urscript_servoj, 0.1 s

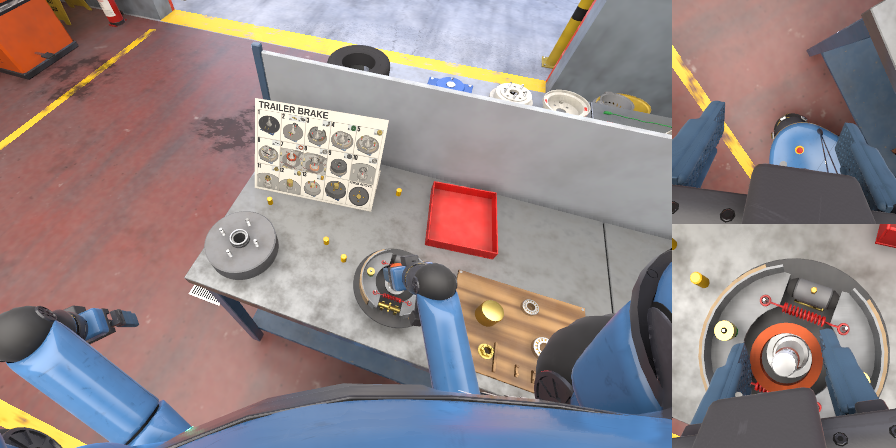R joints 4 -23 127 2 -74 -4, 401 -229 132, 50 0 -87, 0 -100 0, 58. L joints 43 -6 130 7 -109 -20, 346 431 198, 26 10 -96, 34 -94 0, 94. Torso joints 837. Base. Camera 99 -12 879, 53 -9 -84, -17 -99 0
servoj([0.0629, -0.3995, 2.2219, 0.0327, -1.3002, -0.0652]) # right
rq_move(97) # right
servoj([0.7518, -0.1030, 2.2636, 0.1135, -1.8994, -0.3521]) # left
rq_move(0) # left
set_torso([0.837])
set_base([0.000, 0.000, 0.0000])

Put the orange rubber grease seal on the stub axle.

servoj([0.0616, -0.4106, 2.1358, 0.0333, -1.2018, -0.0672]) # right
rq_move(136) # right
set_base([0.000, 0.000, -0.0001])
